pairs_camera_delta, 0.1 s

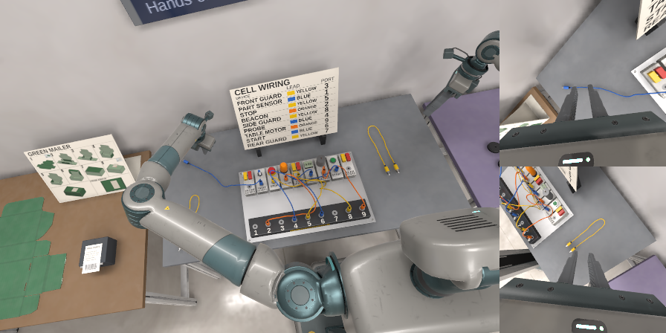R 639 -203 1005, -15 49 86, 61 -64 47, 26. L -206 -73 1209, -6 26 96, 90 42 -6, 27. Base. Camera 1163, -15 -46 -88

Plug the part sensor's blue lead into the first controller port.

R: position x=+0 y=+0 z=+0 | L: position x=-10 y=+3 z=+14 rotation rx=+0.6 ry=+3.1 rz=+21.0 | base forward=+0 left=+0 turn_left=+0.0
